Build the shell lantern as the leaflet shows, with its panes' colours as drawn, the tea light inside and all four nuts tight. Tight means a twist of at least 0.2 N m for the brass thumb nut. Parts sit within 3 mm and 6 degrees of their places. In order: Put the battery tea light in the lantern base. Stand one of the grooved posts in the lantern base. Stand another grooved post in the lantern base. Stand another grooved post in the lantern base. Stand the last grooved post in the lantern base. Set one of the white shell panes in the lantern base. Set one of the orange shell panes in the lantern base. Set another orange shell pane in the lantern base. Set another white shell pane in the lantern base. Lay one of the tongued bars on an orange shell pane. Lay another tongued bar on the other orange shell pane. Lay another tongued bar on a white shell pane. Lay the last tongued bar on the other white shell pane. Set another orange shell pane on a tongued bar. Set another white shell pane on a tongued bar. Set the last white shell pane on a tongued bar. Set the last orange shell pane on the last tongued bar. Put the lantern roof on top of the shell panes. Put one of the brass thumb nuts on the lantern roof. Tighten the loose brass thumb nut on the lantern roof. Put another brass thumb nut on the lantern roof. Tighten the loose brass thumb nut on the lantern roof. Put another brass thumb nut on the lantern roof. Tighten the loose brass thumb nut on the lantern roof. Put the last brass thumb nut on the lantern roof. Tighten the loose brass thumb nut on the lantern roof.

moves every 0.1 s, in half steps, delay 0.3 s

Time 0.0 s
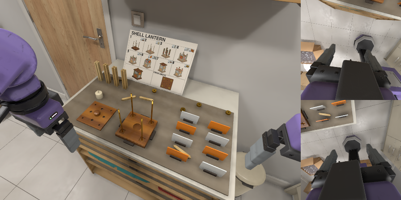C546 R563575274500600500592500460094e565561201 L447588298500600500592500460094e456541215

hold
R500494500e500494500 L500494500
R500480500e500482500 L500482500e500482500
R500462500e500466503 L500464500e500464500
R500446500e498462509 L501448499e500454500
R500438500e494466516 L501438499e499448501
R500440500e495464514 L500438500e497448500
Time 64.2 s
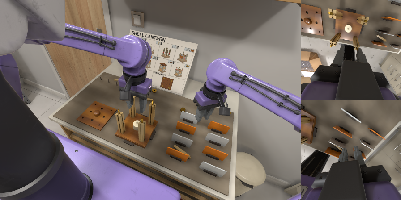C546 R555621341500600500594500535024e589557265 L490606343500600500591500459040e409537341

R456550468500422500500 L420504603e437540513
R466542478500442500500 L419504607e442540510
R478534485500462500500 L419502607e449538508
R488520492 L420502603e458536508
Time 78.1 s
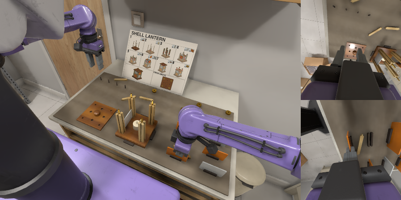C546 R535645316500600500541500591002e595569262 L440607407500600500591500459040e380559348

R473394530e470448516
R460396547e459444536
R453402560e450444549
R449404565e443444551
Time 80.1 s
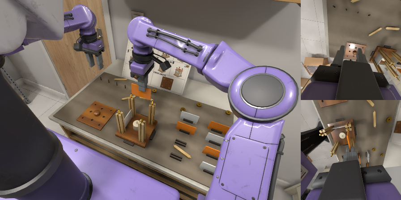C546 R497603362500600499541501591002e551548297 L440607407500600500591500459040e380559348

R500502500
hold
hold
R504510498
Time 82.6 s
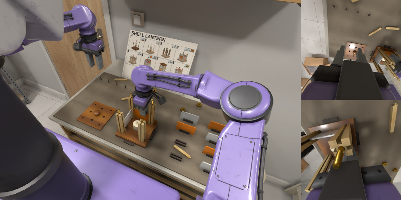C546 R498640362500600500541500591002e555562305 L440607407500600500591500459040e381559348

hold
hold
hold
R501488499
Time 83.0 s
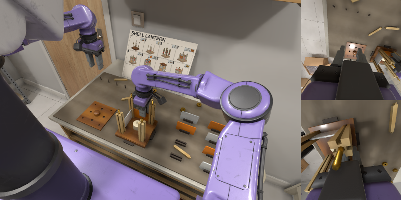C546 R498641362500600500541500591024e555562305 L440607407500600500591500459040e381559348

R500470500
R500442500
R499412499
R497390497e495458476
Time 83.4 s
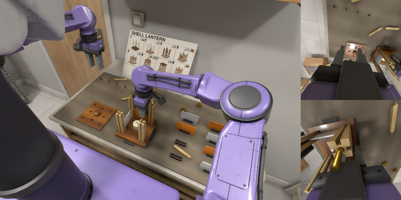C546 R498640362500600500541500591024e555562305 L440607407500600500591500459040e381559348

R497380500e490458478
R500388500e488464481
R503408503
R510436498
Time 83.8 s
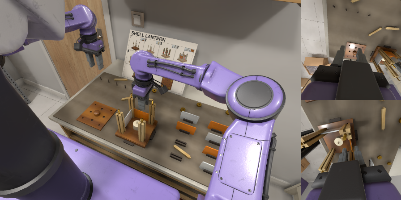C546 R498624362500600500541500591024e555556302 L440607407500600500591500459040e381559348

R522462493
R546484485
R577496478
R599512471e577510460
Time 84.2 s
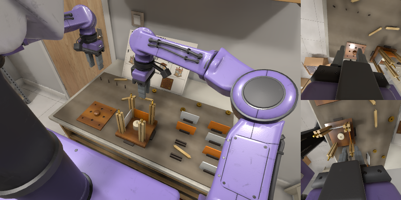C546 R499608362500600500541500591024e553550298 L440607407500600500591500459040e381559348

R609530469e586522456
R609552469e584532458
R605568474499502499500e577538460
R599578474
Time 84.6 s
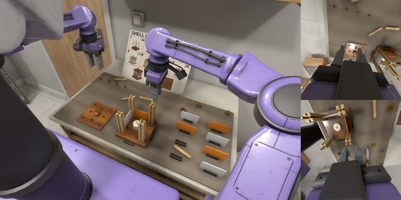C546 R513608358500600500541500591024e562549292 L440607407500600500591500459040e380559348

R595582476
R591580474
R589578473500500500500
R575568477e545546465
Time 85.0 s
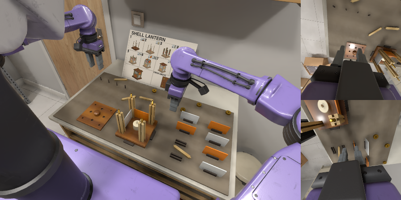C546 R532620353500600500541500591024e577556285 L440607407500600500591500459040e380559348

R550556483
R527536492
hold
R501504499
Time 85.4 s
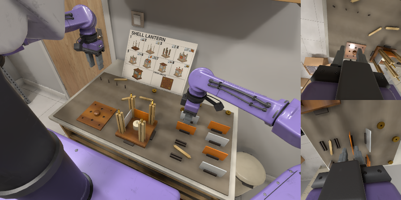C546 R547634349500600500541500591024e587564277 L440607407500600500591500459040e380559348

R500500500
hold
hold
R500516500
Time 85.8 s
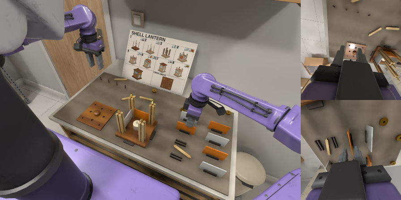C546 R549637348500600500541500591024e589567276 L440607407500600500591500459040e380559348

R500532503
R499542501
R499540501
R497528500
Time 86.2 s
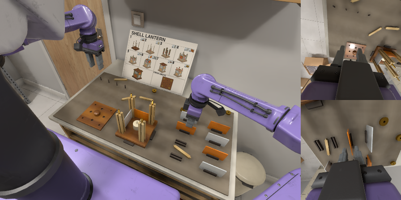C546 R550639348500600500541500591024e589567276 L440607407500600500591500459040e380559348

hold
hold
R500500500500500500476
hold
